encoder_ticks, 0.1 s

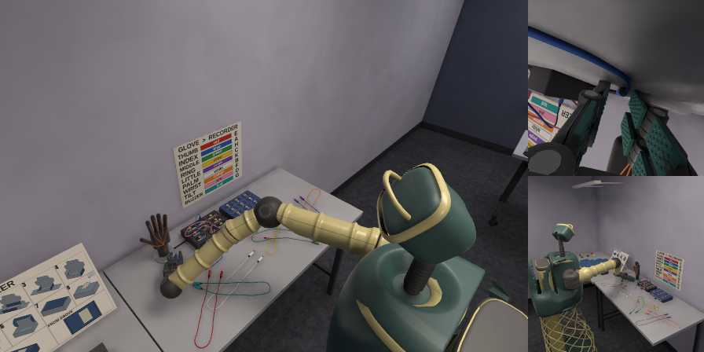R joints 93 -17 44 63 -127 -84 -51, 913 187 30, 78 -49 -38, 53 85 -1, 26. Torso joints 657. Base. Camera -9 565 1152, 58 -58 -58, -70 -72 3
3108,1854,2547,2764,601,1093,1471,26,657,0,0,2048

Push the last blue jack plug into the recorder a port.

3108,1853,2547,2763,602,1093,1470,0,657,0,0,2048
